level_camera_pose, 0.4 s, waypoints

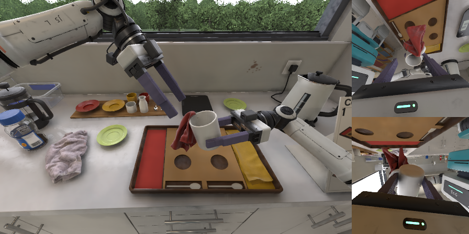R 88 306 293, -97 10 -20, 18 -19 -96, 76. L 2 209 317, 58 77 -26, 25 13 96, 92. Base. Head -3 39. Camera 465, 0 63 78, 100 0 0
R522576323403510480518481404076 L500552329558577474525513596092 B500500500 E500500

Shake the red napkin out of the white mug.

R522577322402510480517478404065 L505553328551582475548498588096
